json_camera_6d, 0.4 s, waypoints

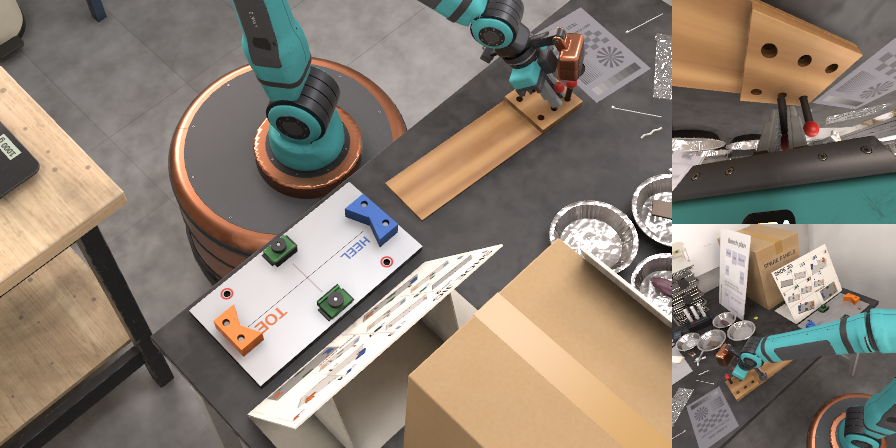R 427 -246 1838, 61 56 57, 31 -82 47, 11. Camera 1528, -4 -51 -86
{"arm": {"position": [0.427, -0.246, 1.838], "rotation": [-0.730, 0.108, 0.675, 0.314, -0.824, 0.472], "gripper": 0.011}}

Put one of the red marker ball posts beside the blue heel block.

{"arm": {"position": [0.378, -0.223, 1.783], "rotation": [-0.692, 0.024, 0.721, 0.433, -0.786, 0.442], "gripper": 0.000}}
